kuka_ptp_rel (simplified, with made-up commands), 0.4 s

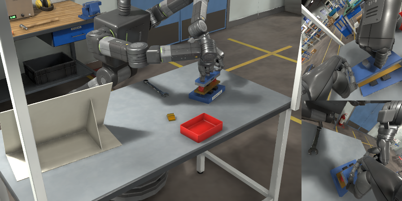R joints 103 16 -88 51 128 -94 -87, 568 -61 101, 0 0 -100, -56 83 0, 4, tips 19 33 106, 18 61 108, 7 45 63, -10 43 56, -22 42 51. L joints 136 19 -128 102 80 -55 91, 563 65 101, -1 0 -100, -100 -7 1, 4, tips 19 -34 106, 18 -61 108, 7 -45 63, -10 -42 56, -22 -42 51. Torso joints 180. Base. Camera 1408 -1533 909, -54 69 -47, 80 60 -4

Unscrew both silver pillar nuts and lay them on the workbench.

R: PTP_REL {A1 2.10, A2 -13.04, A3 -6.92, A4 -20.09, A5 0.39, A6 -17.06, A7 -28.82}
R: GRIP(0.0)
R: SET_thumb({thumb_x -0.5, thumb_y 1.2, thumb_z -0.1})
R: SET_index({index_x 0.0, index_y -1.9, index_z -1.2})
L: PTP_REL {A1 -4.66, A2 -5.26, A3 6.13, A4 -6.64, A5 4.01, A6 -19.69, A7 18.26}
L: GRIP(0.0)
L: SET_thumb({thumb_x -0.7, thumb_y 1.0, thumb_z 0.5})
L: SET_index({index_x -0.5, index_y -1.9, index_z 0.5})
L: SET_ring({ring_x -1.0, ring_y -0.5, ring_z -0.4})
SET_torso({t1 -1.3})
